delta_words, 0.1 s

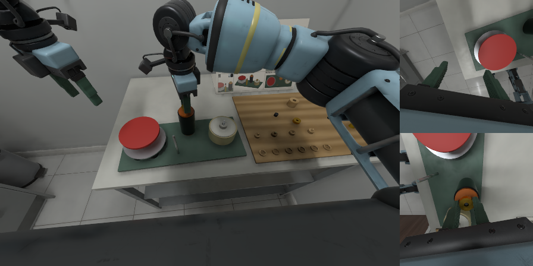R -46 297 322, 0 100 0, -32 0 95, 27. L -303 226 282, 0 100 0, 92 0 -40, 76. Base. Head -5 54. Camera 449, 0 81 58, 100 0 0

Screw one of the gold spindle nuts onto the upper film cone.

R open 15 L right 0 B500500500
